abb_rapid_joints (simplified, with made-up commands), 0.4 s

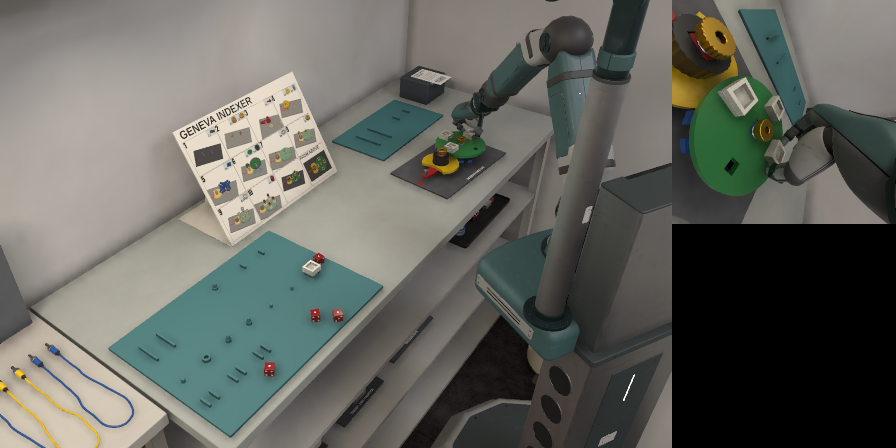R joints 13 30 107 -2 -43, 654 -147 66, 16 -46 -87, 94 35 -1, 19, tips 16 23 124, 16 71 125, 6 43 70. Torso joints 592. Base. Camera -671 884 960, 73 -33 -60, -42 -91 -1
MoveAbsJ [12.8,29.9,107.1,-2.4,-43.4], v10, fine, tool0;
g_MoveTo 19.3;
Set_thumb [15.7,22.6,124.3];
Set_index [15.7,70.6,125.3];
Set_middle [6.3,43.1,70.4];
Set_torso [591.6];
Set_base [0.0,0.0,0.0];

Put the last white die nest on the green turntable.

MoveAbsJ [12.8,29.1,107.1,-1.5,-43.4], v10, fine, tool0;
g_MoveTo 19.7;
Set_thumb [14.7,22.6,124.3];
Set_index [14.7,71.6,125.3];
Set_middle [6.3,43.1,74.5];
